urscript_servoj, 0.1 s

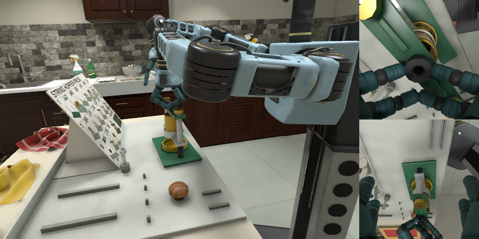R joints 114 22 -100 67 -55 93 23, 528 -70 241, -10 24 -97, -92 -38 0, 112, tips 18 -66 131, 19 66 131, -19 66 131, -19 -66 131. L joints 97 35 -81 100 -82 102 -123, 456 107 175, 0 0 -100, -99 17 0, 26, tips 19 20 109, 19 -22 109, -19 -7 108, -19 6 108. Torso joints 657. Base. Camera 295 754 377, 19 -92 -34, -98 -18 -4
servoj([1.9953, 0.3873, -1.7400, 1.1671, -0.9675, 1.6167, 0.4032]) # right
rq_move(0) # right
set_thumb([0.018, -0.066, 0.131]) # right
set_index([0.019, 0.066, 0.131]) # right
set_middle([-0.019, 0.066, 0.131]) # right
set_ring([-0.019, -0.066, 0.131]) # right
servoj([1.6990, 0.6022, -1.4157, 1.7428, -1.4264, 1.7756, -2.1458]) # left
rq_move(197) # left
set_thumb([0.019, 0.020, 0.109]) # left
set_index([0.019, -0.022, 0.109]) # left
set_middle([-0.019, -0.007, 0.108]) # left
set_ring([-0.019, 0.006, 0.108]) # left
set_torso([0.657])
set_base([0.000, 0.000, 0.0000])

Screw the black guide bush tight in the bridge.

servoj([1.6895, 0.5967, -1.4072, 1.7344, -1.4413, 1.7764, -2.3599]) # left
rq_move(230) # left
set_thumb([0.019, 0.017, 0.108]) # left
set_index([0.019, -0.016, 0.106]) # left
set_middle([-0.019, -0.003, 0.106]) # left
set_ring([-0.019, 0.003, 0.106]) # left
